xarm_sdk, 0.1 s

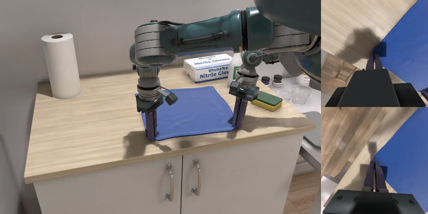R 306 86 16, -7 11 -99, 85 53 0, 4. L 323 366 15, -2 -3 -100, 65 -76 1, 4. Camera -449 547 578, 83 -22 -50, -26 -96 -1
right.set_servo_cartesian([306.1, 85.9, 15.5, 179.8, -7.6, 121.9])
right.set_gripper_position(41)
left.set_servo_cartesian([323.0, 366.4, 15.1, 179.7, 2.0, 40.5])
left.set_gripper_position(39)

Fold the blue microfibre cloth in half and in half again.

right.set_servo_cartesian([303.2, 85.0, 16.0, 180.2, -7.2, 121.1])
right.set_gripper_position(0)
left.set_servo_cartesian([318.9, 367.0, 15.6, 180.2, 1.9, 41.5])
left.set_gripper_position(43)
